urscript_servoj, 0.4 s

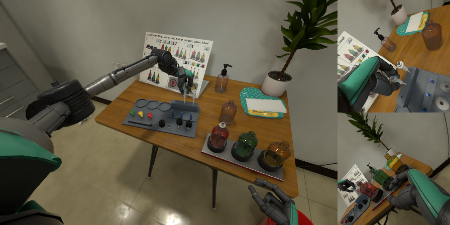R joints -23 43 -29 120 82 25 25, 376 -101 818, 53 84 -14, 84 -54 0, 15, tips 15 32 124, 23 61 125, 6 62 125, -10 40 66, -22 39 60. L joints 70 42 -61 67 75 -54 -11, 663 248 873, 1 0 -100, -87 48 -1, 6, tips 14 -33 125, 25 -54 126, 6 -54 124, -10 -40 62, -21 -40 56. Torso joints 249. Base. Head 27 39. Camera 128 39 1304, 61 35 -71, 45 -89 -5
servoj([-0.4013, 0.7443, -0.5060, 2.0876, 1.4229, 0.4310, 0.4369]) # right
rq_move(216) # right
set_thumb([0.015, 0.032, 0.124]) # right
set_index([0.023, 0.061, 0.125]) # right
set_middle([0.006, 0.062, 0.125]) # right
set_ring([-0.010, 0.040, 0.066]) # right
set_little([-0.022, 0.039, 0.060]) # right
servoj([1.2179, 0.7343, -1.0730, 1.1714, 1.3060, -0.9386, -0.1967]) # left
rq_move(238) # left
set_thumb([0.014, -0.033, 0.125]) # left
set_index([0.025, -0.054, 0.126]) # left
set_middle([0.006, -0.054, 0.124]) # left
set_ring([-0.010, -0.040, 0.062]) # left
set_little([-0.021, -0.040, 0.056]) # left
set_torso([0.249])
set_base([0.000, 0.000, 0.0000])
set_head([0.4699, 0.6791])

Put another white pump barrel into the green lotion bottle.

servoj([-0.4018, 0.7451, -0.5062, 2.0879, 1.4219, 0.4319, 0.4383]) # right
rq_move(215) # right
set_thumb([0.015, 0.031, 0.124]) # right
set_ring([-0.010, 0.041, 0.066]) # right
set_little([-0.021, 0.039, 0.060]) # right
servoj([1.2551, 0.7433, -1.0577, 1.1912, 1.3143, -0.9975, -0.1810]) # left
rq_move(255) # left
set_thumb([0.016, -0.039, 0.123]) # left
set_index([0.024, -0.050, 0.125]) # left
set_middle([0.006, -0.053, 0.124]) # left
set_ring([-0.010, -0.041, 0.061]) # left
set_little([-0.021, -0.040, 0.055]) # left
